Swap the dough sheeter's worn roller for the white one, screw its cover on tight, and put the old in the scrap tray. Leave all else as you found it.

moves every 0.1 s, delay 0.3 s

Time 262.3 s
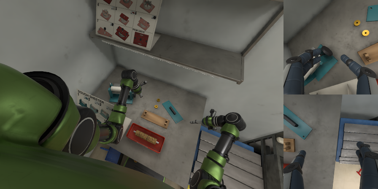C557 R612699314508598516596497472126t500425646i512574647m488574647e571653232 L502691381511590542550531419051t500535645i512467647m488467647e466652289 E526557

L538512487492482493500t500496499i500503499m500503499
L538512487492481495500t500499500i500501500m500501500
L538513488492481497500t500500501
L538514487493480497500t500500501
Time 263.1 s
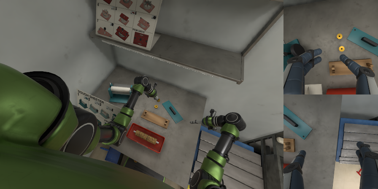C557 R612699314508598516596497472126t500425646i512574647m488574647e571653233 L527699373511595529583508445046t500532646i512469647m488469646e471652288 E526557

L538513488493480497500t500499500
L538513488493480497500t500499500
L538514487493480498500i500501500m500501500
L539514488492480498500t500499500m500501500
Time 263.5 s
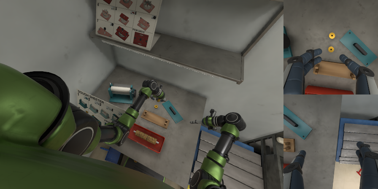C557 R612699314508598516596497472126t500425646i512574647m488574647e571653233 L540704368506597522594502466044t500531646i512470647m488470647e475651289 E526557

L538514488492480498500i500502500m500502500
L537514489493480497500i500501500m500501500
L534515489494480498500t500499500i500502500m500502500
L531516490494479498500i500501500m500500501
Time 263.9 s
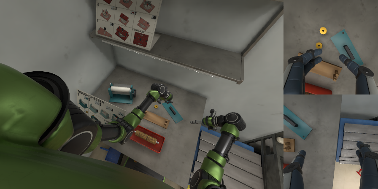C557 R612699314508598516596497472126t500425646i512574647m488574647e571653233 L554709364504599515599498489043t500530646i512470647m488470647e481649292 E526557

L525519492494479499500t500495499i500503500m500503500
L520522494495479499500t500499500i500501500m500501500
L516525496496479500500t500499500i500501500m500502500
L513525496497480500500i500501500m500501500
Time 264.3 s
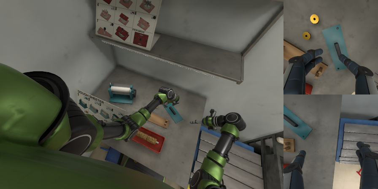C557 R612699314507598516596497472126t500425646i512574647m488574647e571653232 L564714361503600508599496511040t500529646i512472647m488472647e486647293 E526557

L510521497497482501500
L507517497498486501500
L504509499499492500500
hold
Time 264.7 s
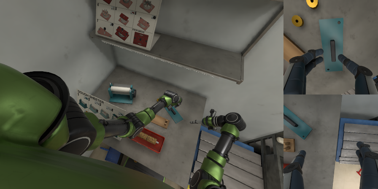C557 R612699314507598516596497472126t500425646i512574647m488574647e571653232 L571722359502600503594498535037t500527646i512473647m488473647e493644296 E526557

hold
hold
L499499499500500500500
hold
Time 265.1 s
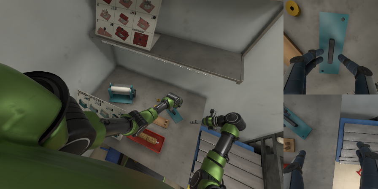C557 R612699314507598516596497472126t500425646i512574647m488574647e571653232 L573727358501600501589499546036t500527646i512474647m488473647e496642297 E526557

L499501499t500499500m500501500
L499503499
L499506499t500497499i500502499m500502499
L499510499t500494498i500505499m500505499
L499513499t500498500i500501500m500502500
L499515500t500494498i500504499m500505499
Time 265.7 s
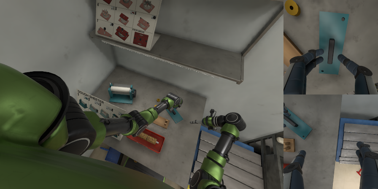C557 R612699314507598516596497472126t500425646i512574647m488574647e571653232 L573728358501600501589499547036t500527646i512474647m488474647e496642298 E526557

L499513500t500500501i500500501m500501500
L499511500t500502501m500500501
L499507499m500498501
L499503499
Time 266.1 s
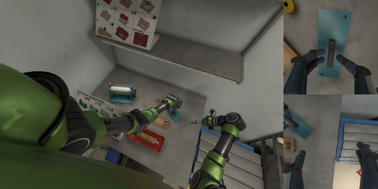C557 R612699314507598516596497472126t500425646i512574647m488574647e571653232 L573732358501600501589499546026t500521644i512478646m488478646e499639300 E526557

hold
hold
Lt500495500i500505500m500505500
hold
